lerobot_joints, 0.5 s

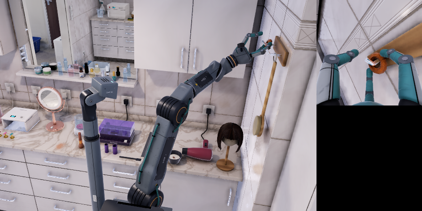R joints 31 17 65 -142 48 -103, 532 -434 891, 33 -79 52, -24 -60 -76, 59, tips 0 -37 147, 32 19 146, -32 20 147. Torso joints 593. Camera -821 -194 1267, 86 15 -49, 18 -98 3
{"j1.pos": 31.2, "j2.pos": 17.1, "j3.pos": 64.8, "j4.pos": -142.0, "j5.pos": 47.8, "j6.pos": -102.8, "grip.pos": 42, "thumb_x.pos": 0.0, "thumb_y.pos": -37.4, "thumb_z.pos": 146.8, "index_x.pos": 32.4, "index_y.pos": 19.0, "index_z.pos": 146.3, "middle_x.pos": -32.2, "middle_y.pos": 19.6, "middle_z.pos": 146.6, "t1.pos": 592.8}

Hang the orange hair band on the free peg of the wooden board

{"j1.pos": 32.1, "j2.pos": 17.3, "j3.pos": 66.2, "j4.pos": -146.9, "j5.pos": 48.3, "j6.pos": -98.7, "grip.pos": 41, "thumb_x.pos": 0.0, "thumb_y.pos": -38.0, "thumb_z.pos": 147.0, "index_x.pos": 31.8, "index_y.pos": 18.8, "index_z.pos": 146.4, "middle_x.pos": -31.2, "middle_y.pos": 19.0, "middle_z.pos": 146.4, "t1.pos": 592.8}
